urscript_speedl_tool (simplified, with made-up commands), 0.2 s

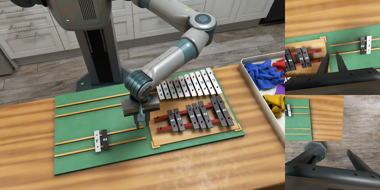R -659 586 576, 0 100 0, -100 0 -6, 128. L -27 829 440, 1 100 0, -98 1 -20, 28. Base. Camera 1727, -3 82 57, 100 3 0

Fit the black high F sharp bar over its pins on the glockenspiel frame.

right: speedl(in_tool([0.001, 0.002, 0.001, 0.00, 0.00, 0.00]), a=5)
right: rq_move(0)
left: speedl(in_tool([-0.001, 0.245, 0.001, 0.00, 0.00, 0.00]), a=5)
left: rq_move(200)
set_base([0.000, 0.000, 0.00])
